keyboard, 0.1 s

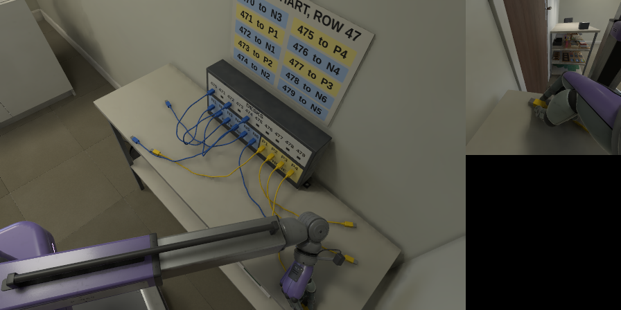R 246 860 88, 39 76 -51, -79 0 -61, 0, tips 16 37 121, 16 63 122, 7 33 77, -8 29 71, -16 30 61. Base. Camera 873, 4 82 56, 100 -5 0

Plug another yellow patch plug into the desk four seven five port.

> r11 w6 middle 0 0 -1 ring 0 0 -1
